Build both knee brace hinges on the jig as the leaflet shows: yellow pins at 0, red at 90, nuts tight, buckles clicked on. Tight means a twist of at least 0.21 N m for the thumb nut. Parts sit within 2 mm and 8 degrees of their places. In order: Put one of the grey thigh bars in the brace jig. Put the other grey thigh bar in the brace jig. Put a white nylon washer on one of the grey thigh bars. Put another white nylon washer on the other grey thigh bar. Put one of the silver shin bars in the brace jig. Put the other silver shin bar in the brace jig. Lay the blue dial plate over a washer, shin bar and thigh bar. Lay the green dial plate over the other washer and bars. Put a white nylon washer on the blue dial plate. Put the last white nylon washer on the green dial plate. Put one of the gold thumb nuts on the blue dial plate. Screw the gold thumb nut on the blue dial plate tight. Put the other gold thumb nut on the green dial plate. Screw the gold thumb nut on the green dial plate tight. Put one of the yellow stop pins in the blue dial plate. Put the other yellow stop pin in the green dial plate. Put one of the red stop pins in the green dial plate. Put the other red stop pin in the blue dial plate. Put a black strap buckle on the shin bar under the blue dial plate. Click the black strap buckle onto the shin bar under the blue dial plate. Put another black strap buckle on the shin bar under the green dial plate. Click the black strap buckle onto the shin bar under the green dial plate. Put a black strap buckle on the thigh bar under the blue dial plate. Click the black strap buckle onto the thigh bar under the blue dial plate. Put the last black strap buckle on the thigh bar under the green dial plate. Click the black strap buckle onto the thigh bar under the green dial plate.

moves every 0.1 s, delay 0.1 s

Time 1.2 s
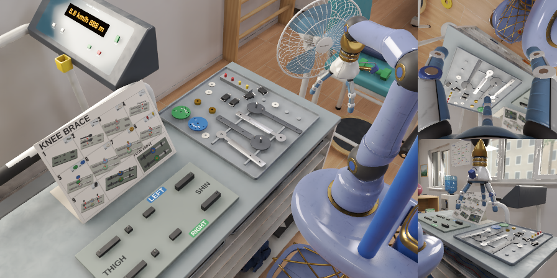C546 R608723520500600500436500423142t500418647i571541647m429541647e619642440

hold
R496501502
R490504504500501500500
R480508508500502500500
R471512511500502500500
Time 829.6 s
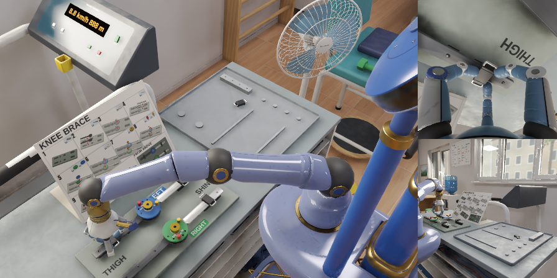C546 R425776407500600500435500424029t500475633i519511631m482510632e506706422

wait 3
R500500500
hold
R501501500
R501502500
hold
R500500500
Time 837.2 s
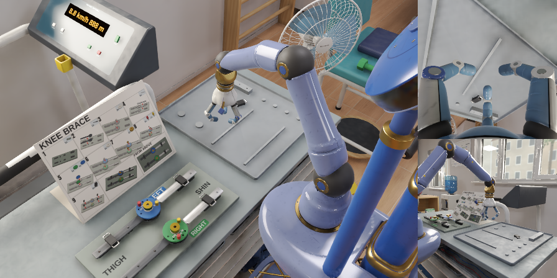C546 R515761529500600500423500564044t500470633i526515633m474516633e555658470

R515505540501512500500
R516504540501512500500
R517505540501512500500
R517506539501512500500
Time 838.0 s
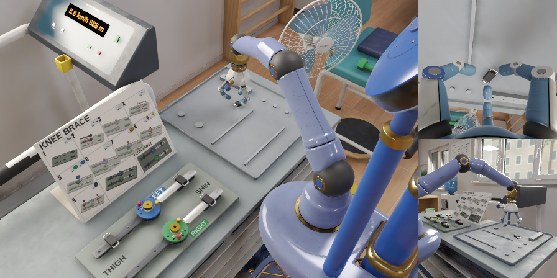C546 R530766563500600499450501587044t500470633i526515633m474516633e555677491

R507516518501503500500
R505517514
R504516511
R503512507
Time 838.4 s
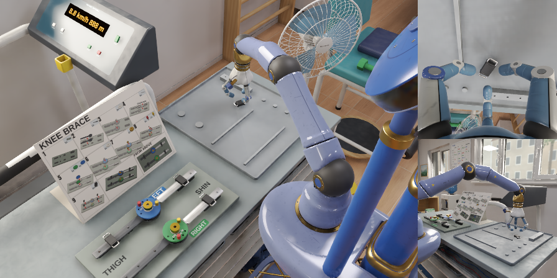C546 R533773572500600500455501589044t500470633i526515633m474516633e556686498

R501507505
R500503502
hold
R500500500
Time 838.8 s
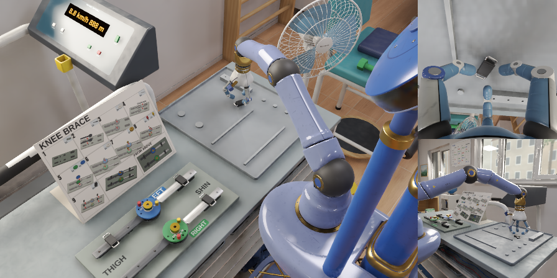C546 R534777575500600500455500589044t500470633i526515633m474516633e556690500

hold
hold
R500501500
R500503501
R500504501
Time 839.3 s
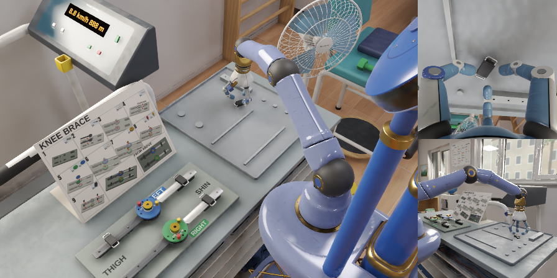C546 R534777575500600500455500589044t500470633i526515633m474516633e556690500

R500505501
R500505501
R500505501500499500500
R500506501t500499500i499499499m501499499
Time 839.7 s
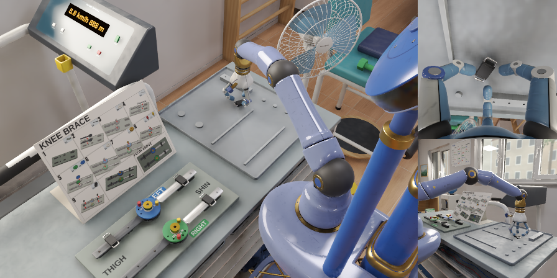C546 R534780575500600500455500589044t500470633i526515633m474516633e556691501

R500506500t500501500i496497498m504497498
R500505500t500499500i499499499m501499499
R499504500t500502499i497498499m503498499
R499503500t500501500i502502501m498501501
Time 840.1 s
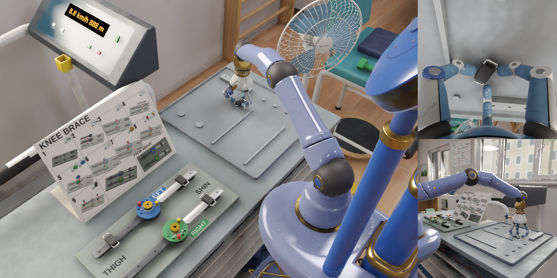C546 R534782575500600500454500589041t500469633i524513632m476514631e556693502

hold
hold
hold
R501501499t500501500i500499500m501500500
R500502499t500503499i497498499m503498499
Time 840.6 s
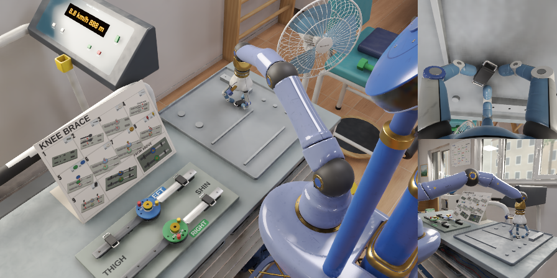C546 R533783575500600500454500589043t500470633i525515632m475515632e556693502

R500501499t500503500i498499500m502499500
Rt500505500i496498500m504498500
Ri496498501m504498501
Rt500503500i496498500
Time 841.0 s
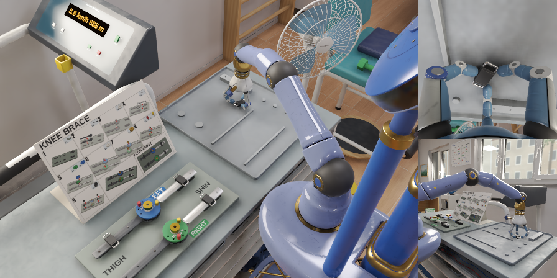C546 R534783575500600500454500589037t500474632i523514632m477513632e556693502

Rt500499499i499499499m501499499
Rt500501498i497498497m503498497
Rt500504497i495496496m505496496
Rt500504498
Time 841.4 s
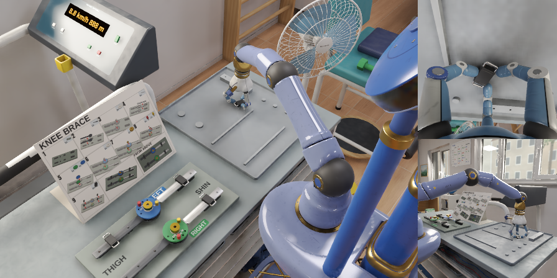C546 R534783575500600500454500589033t500474632i521513632m479512632e556693502

Rt500505499i496497499
Rm503497499
Ri497497499
Rt500505498m503496499
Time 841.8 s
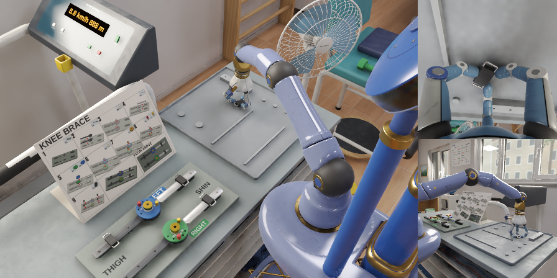C546 R534783575500600500454500589030t500475632i519512631m481512631e556693502

hold
hold
Ri498496499
hold
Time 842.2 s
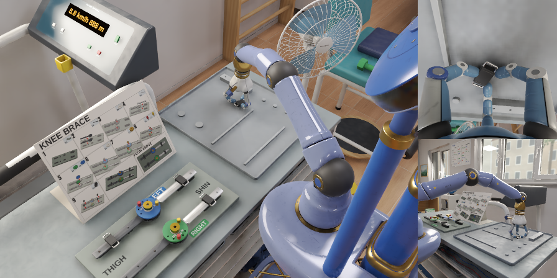C546 R534783575500600500454500589030t500475632i519512631m481512632e556693502

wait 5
Ri498495498m502495498
hold
hold
R500498500
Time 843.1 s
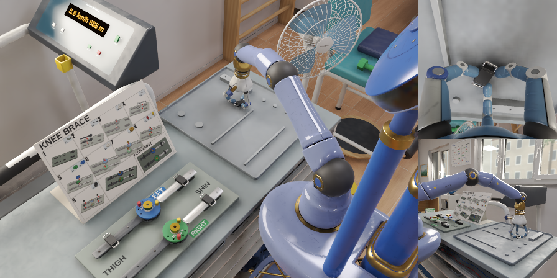C546 R534783575500600500454500589030t500475632i519511632m481511632e556693502

R500497500
R500494500
R500492500
R500489499
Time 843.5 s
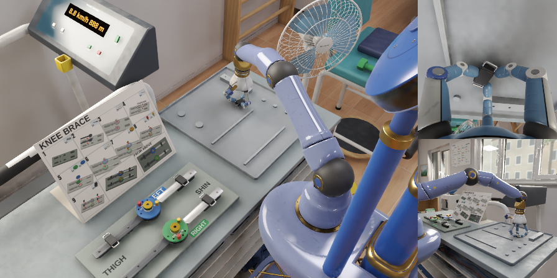C546 R533781575500600500454500589030t500475632i519511632m481511632e556692501

R500487498
R500484496
R499481494i499495498m501495498
R497480489500498500500
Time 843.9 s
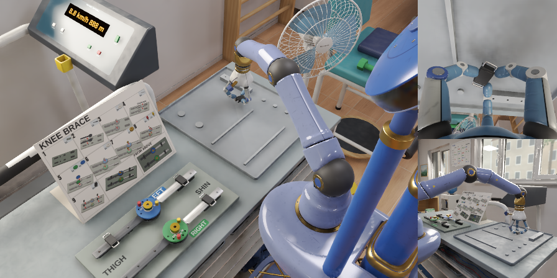C546 R533775574500600500454500589030t500475632i519511632m481511632e556689500

R494481484500496500500
R491484475500493500500
R488488468500491500500
R487490463499490500500
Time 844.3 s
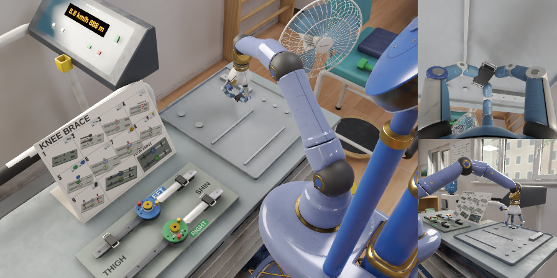C546 R530768565500600501448499585030t500475632i519511632m481511632e556679494

R486491461499489499500
R486491461499489499500
R486492461499490500500
R486492461499490500500
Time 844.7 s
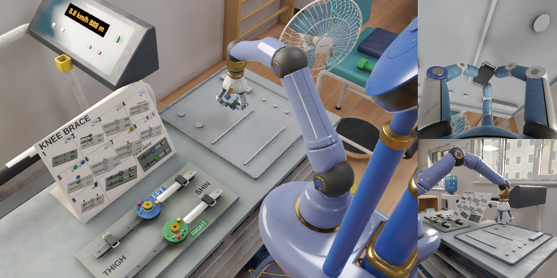C546 R524764548500600501434499576030t500475632i519511632m481511632e555667483

R486491460499489500500
R486491461499489500500
R486491462499489500500
R485492462499489499500
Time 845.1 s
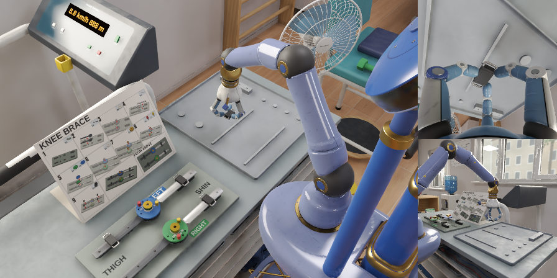C546 R518761531499600501423499564030t500475632i519511632m481511632e557659472

R485494462500489499500
R484496461500488500500
R485497461499487500500
R485498461499487500500
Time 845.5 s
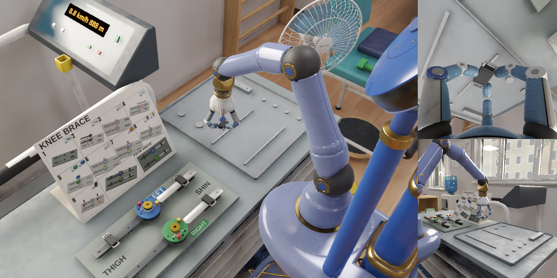C546 R511758514500600501413499549030t500475632i519511632m481511632e558653463

R485498461499487500500
R486497461499487500500
R486497461499487500500
R484498461499486500500
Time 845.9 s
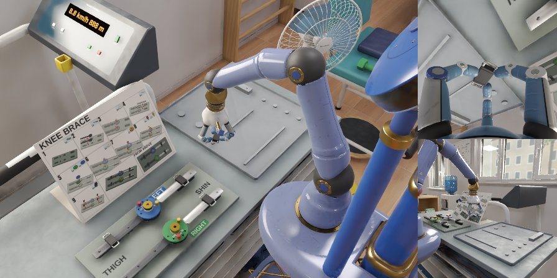C546 R505757497500600501405500531030t500475632i519511632m481511632e559650456

R483498461500486500500
R483498462500487500500
R484498461499487500500
R484499461499487500500
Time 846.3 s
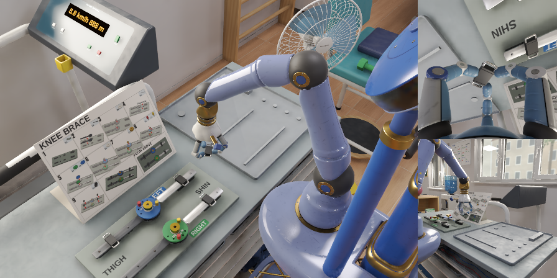C546 R498757480500600501401500511030t500475632i519511632m481511632e558649450

R485499461500487500500
R485498461500487500500
R484497461499487500500
R484498461499487500500
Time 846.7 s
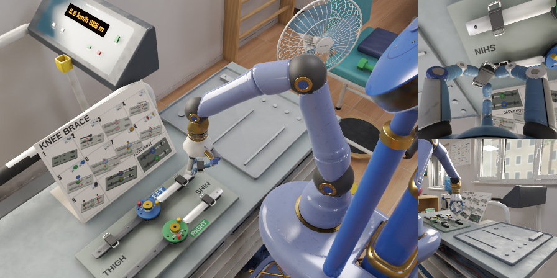C546 R491756463500600501400500490030t500475632i519511632m481511632e557648445

R485499462499487500500
R485499463500487500500
R483499462500487500500
R481499462499488500500
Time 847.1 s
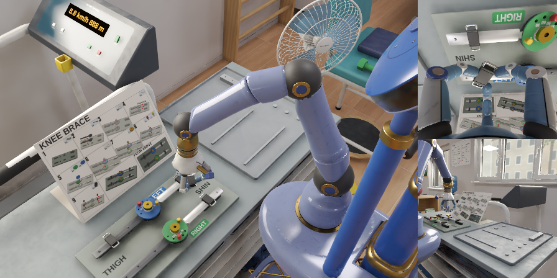C546 R484755446500600501404500471030t500475632i519511632m481511632e553649442

R480499463499489500500
R480500464500490501500
R479501464500490501500
R478501465500489500500
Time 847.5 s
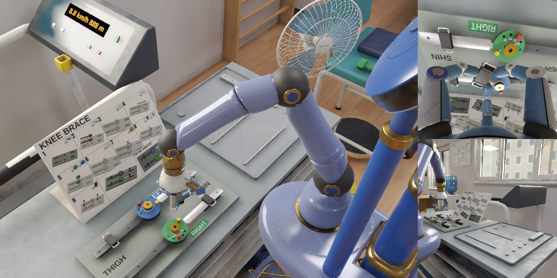C546 R475755429500600501410500455030t500475632i519511632m481511632e546652439

R477501464499489500500
R478501463499490501500
R479501464500490501500
R479501465500489501500
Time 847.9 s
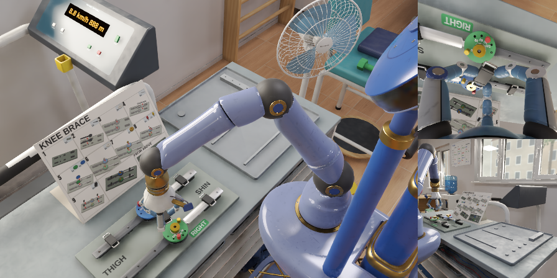C546 R465756413500600500419500442030t500475632i519511632m481511632e537658434

R478501465500489501500
R479502466500490500500
R481504467499491500500
R484506472499493501500
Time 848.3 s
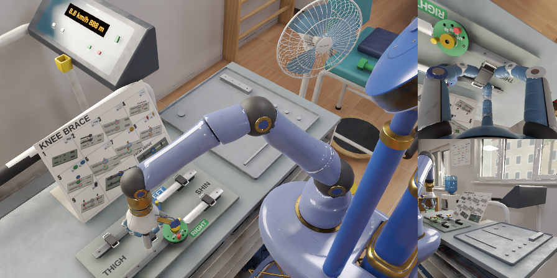C546 R456757398501600501429501429030t500475632i519511632m481511632e527666428

R486507478500495501500t500506497i499496499m501496499
R489509484
R491511488
R494509492
